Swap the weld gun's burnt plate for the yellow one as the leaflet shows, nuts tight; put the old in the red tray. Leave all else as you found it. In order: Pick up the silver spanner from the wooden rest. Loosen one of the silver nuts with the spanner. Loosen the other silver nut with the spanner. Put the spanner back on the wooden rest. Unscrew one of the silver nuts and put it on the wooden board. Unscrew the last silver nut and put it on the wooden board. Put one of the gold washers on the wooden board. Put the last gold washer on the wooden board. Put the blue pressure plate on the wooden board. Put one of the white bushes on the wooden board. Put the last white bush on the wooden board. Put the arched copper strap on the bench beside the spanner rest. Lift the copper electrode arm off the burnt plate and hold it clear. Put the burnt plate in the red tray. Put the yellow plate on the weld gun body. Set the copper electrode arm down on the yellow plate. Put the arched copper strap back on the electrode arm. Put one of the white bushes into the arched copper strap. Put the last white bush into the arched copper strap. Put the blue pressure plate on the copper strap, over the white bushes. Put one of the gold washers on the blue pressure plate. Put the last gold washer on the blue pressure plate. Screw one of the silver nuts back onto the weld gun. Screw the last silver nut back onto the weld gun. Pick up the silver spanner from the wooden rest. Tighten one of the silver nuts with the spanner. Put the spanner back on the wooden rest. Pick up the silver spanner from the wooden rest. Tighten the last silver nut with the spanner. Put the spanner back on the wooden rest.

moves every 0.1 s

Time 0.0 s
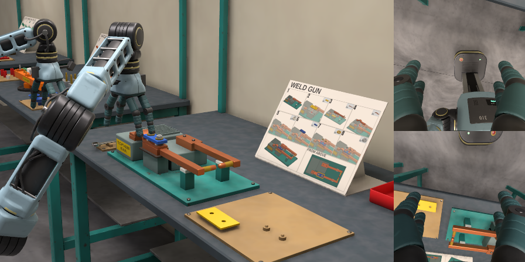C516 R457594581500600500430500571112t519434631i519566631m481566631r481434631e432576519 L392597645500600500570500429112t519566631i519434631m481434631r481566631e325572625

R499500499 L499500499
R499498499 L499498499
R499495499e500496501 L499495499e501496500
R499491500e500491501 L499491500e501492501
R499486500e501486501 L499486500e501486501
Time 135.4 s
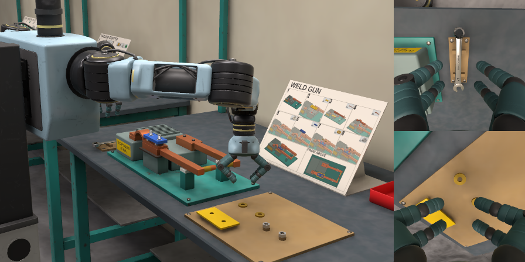C516 R531636596500599484600499495037t519473611i519527611m481527611r481473611e516559534 L421623736501600504447497585049t519533631i519468631m481468631r481533631e351555705

R481430521501495501500
R470441533501492501500e502476519
R460456545502489500500
R453472553502488500500
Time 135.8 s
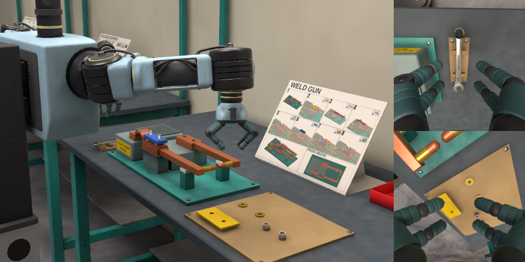C516 R521617607501599486600499505037t519473611i519527611m481527611r481473611e516551537 L421623736501600504447497585049t519533631i519468631m481468631r481533631e351555705

R449485558503487501500
R448494559504486501500
R447498560505486502500
R447500560505486502500
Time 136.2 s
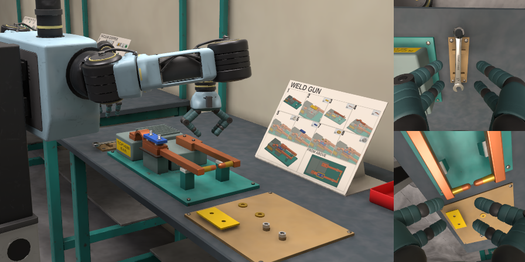C516 R505615627503599490598500520037t519473611i519527611m481527611r481473611e517549555 L421623737501600504447497585049t519533631i519468631m481468631r481533631e351555705

R447500560505486502500
R446500560505486502500e481501562
R446500560505486502500
R446499560505485502500
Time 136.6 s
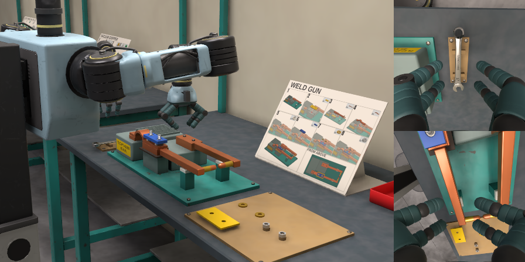C516 R488615648502600494593500535037t519473611i519527611m481527611r481473611e511550576 L421623737501600504447497585049t519533631i519468631m481468631r481533631e351555705

R447499560505485502500
R450503556505486502500
R455508550505488502500
R464515539504491501500
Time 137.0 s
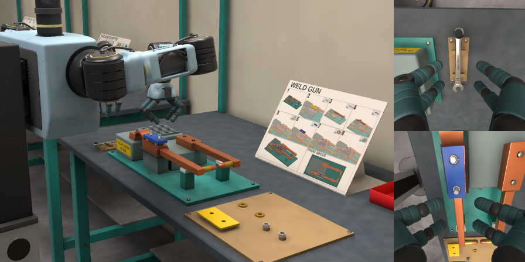C516 R472616666501600498587501549037t519473611i519527611m481527611r481473611e500552594 L421623737501600504447497585049t519533631i519468631m481468631r481533631e351555705

R476522526503494501500
R486527514
R494528506
R498523502502499500500
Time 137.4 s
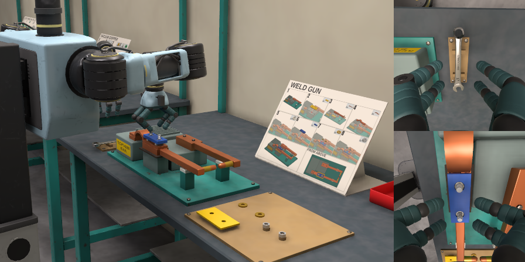C516 R467625672500600499585501553037t519473611i519527611m481527611r481473611e493557601 L421623737501600504447497585049t519533631i519468631m481468631r481533631e351555705

R499514500
hold
hold
hold
hold
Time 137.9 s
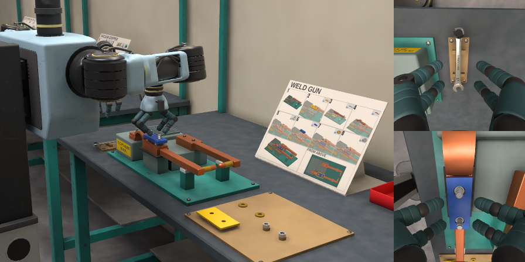C516 R467627672500600500585500553037t519473611i519527611m481527611r481473611e493559601 L421623737501600504447497585049t519533631i519468631m481468631r481533631e351555705

hold
hold
R500499498
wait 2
R500507497
R500514497
R500518497
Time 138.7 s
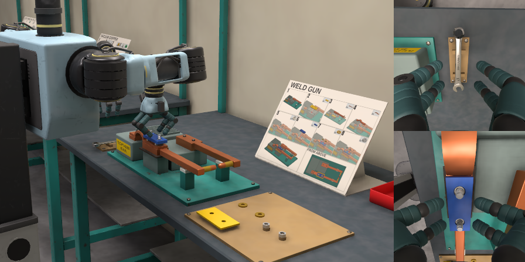C516 R467629672500600500585500553037t519473611i519527611m481527611r481473611e493560601 L421623737501600504447497585049t519533631i519468631m481468631r481533631e351555705

R501517498t500504498i500496498m500496498r500504498
R500511498t500510498i500490498m500490498r500510498
Rt500510498i500490498m500490498r500510498
Rt500500499i500498499m500498499r500501499
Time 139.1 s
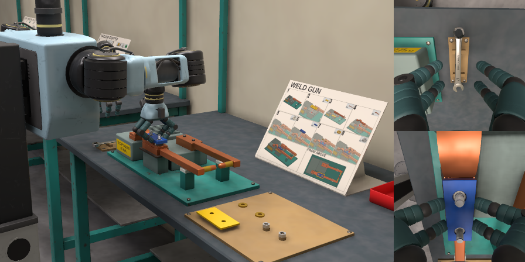C516 R467633672500600500585500553031t519477610i519524611m481524611r481477610e493562601 L421623737501600504447497585049t519533631i519468631m481468631r481533631e351555705

Rt500502498i500493496m500493496r500505497
Rt500505496i500488493m500488493r500510494
Rt500507496i500488493m500488493r500511494
R500498498i500489494m500489494
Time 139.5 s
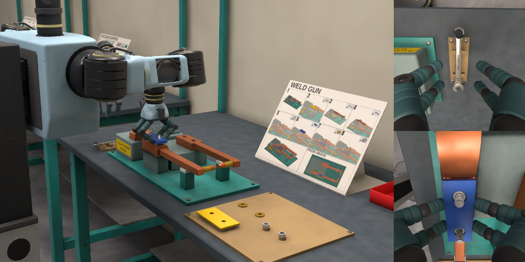C516 R468633672500600500585500553030t519477609i519523610m481523609r481477610e493562601 L421623737501600504447497585049t519533631i519468631m481468631r481533631e351555705

R500494498
R500487498t500506497
R500479499
R499474498
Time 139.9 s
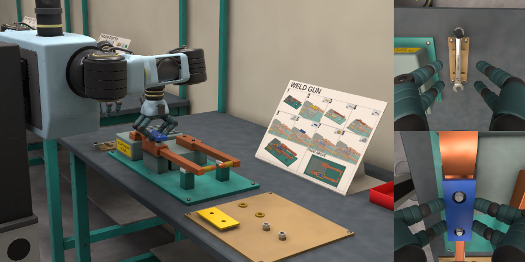C516 R468629672500600500585500553030t519477609i519523610m481523609r481477610e493560601 L421623737501600504447497585049t519533631i519468631m481468631r481533631e351555705

R501471495
R509473481500501500500
R518477464500502500500
R528485447500505500500
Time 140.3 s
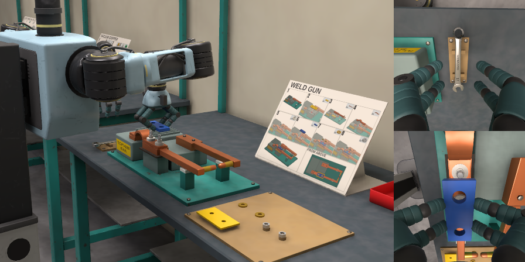C516 R471621665500600501585499552030t519477609i519523610m481523609r481477610e498555596 L421623737501600504447497585049t519533631i519468631m481468631r481533631e351555705

R534492435500508501500
R537497429499509501500e539491437
R537499427499510501500e533491433
R537499427498510500500
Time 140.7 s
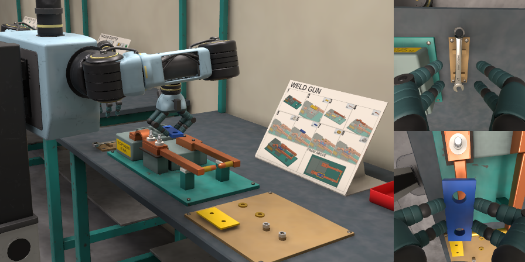C516 R483620643500600502590499543030t519477609i519523610m481523609r481477610e512552576 L422623736501600504447497585049t519533631i519468631m481468631r481533631e351555705

R537500427498510500500
R537499427498510500500
R538500427499511500500
R537500427499511500500
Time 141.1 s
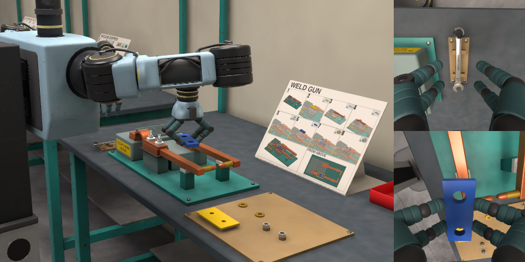C516 R495620620500600502595499532030t519477609i519523610m481523609r481477610e517551550 L421623737501600504447497585049t519533631i519468631m481468631r481533631e351555705

R537500427499510500500
R537500427498510500500
R537500427498510500500
R537500427498510500500
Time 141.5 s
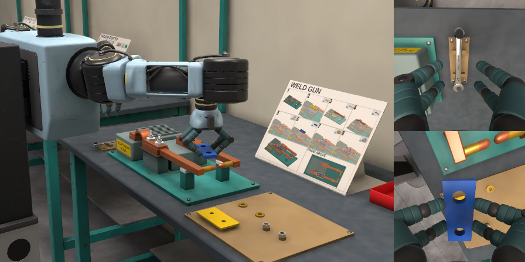C516 R508620596500600501598500521030t519477609i519523610m481523609r481477610e513554522 L421623736501600504447497585049t519533631i519468631m481468631r481533631e351555705

R537500427499510500500
R537500427499510500500
R537500427499511500500
R537500427499511500500
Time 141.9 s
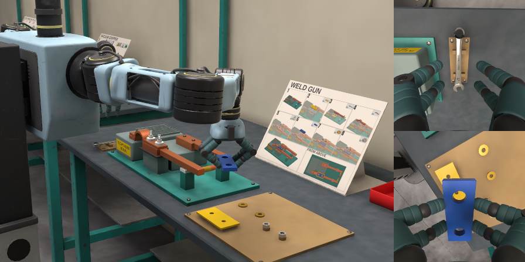C516 R520620572500600502600500510030t519477609i519523610m481523609r481477610e499558501 L421623736501600504447497585049t519533631i519468631m481468631r481533631e351555705

R537501427498510500500
R536507428498510500500e462511473
R534517432498509500500
R527536445499508500500
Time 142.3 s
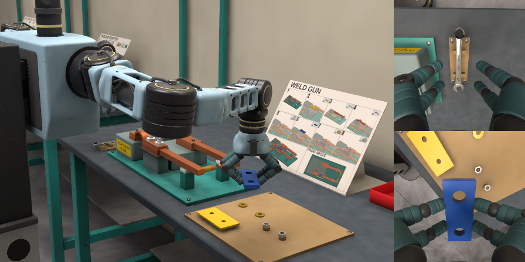C516 R532623550499600501600501499030t519477609i519523610m481523609r481477610e485562490 L421623736501600504447497585049t519533631i519468631m481468631r481533631e351555705

R520554459499506499500
R511567476
R505571487
R500563494
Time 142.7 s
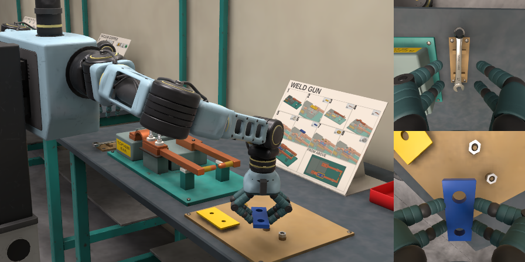C516 R536645542499600500600501495030t519477609i519523610m481523609r481477610e486562490 L422623736501600504447497585049t519533631i519468631m481468631r481533631e351555705

R499550497
R498537498
R498527499
R498516499
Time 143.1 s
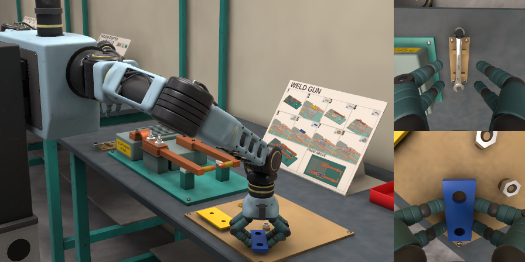C516 R536658542500600500600500495030t519477609i519523610m481523609r481477610e491562494 L422623736501600504447497585049t519533631i519468631m481468631r481533631e351555705

R499508499
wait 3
Rt500504498i500492496m500492496r500508496
Rt500502499i500497499m500497499r500503499
Rt500499500i500501500m500501500r500499500
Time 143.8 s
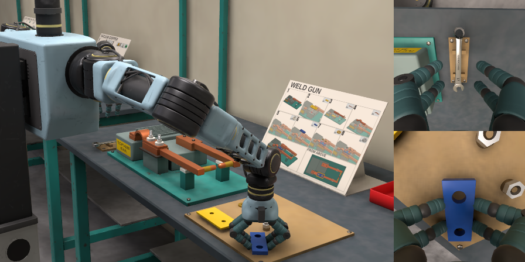C516 R536658542500600500600500495031t519476609i519524609m481524609r481476609e492562495 L421623736501600504447497585049t519533631i519468631m481468631r481533631e351555705

Rt500498501i500503501m500502501r500498501
Rt500497502i500503502m500503502r500497502
hold
Ri500502502r500497502
Rt500498502i500502502m500503502r500497502
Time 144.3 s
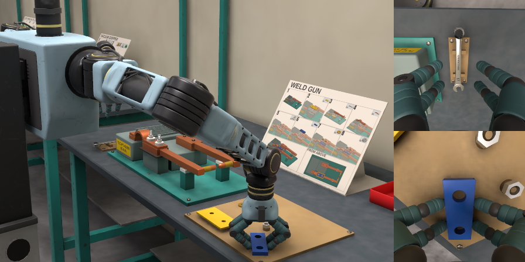C516 R536658542500600500600500495035t519474610i519526611m481526610r481474610e492562495 L421623736501600504447497585049t519533631i519468631m481468631r481533631e351555705

R499503499t500497502i500503502
Rm500503502r500497502
R499501499t500497502i500503502m500503502r500497502
R499492499t500497502
R499479499t500501499i500499499m500499499r500501499
R499459499t500504498i500494498m500494498r500506498
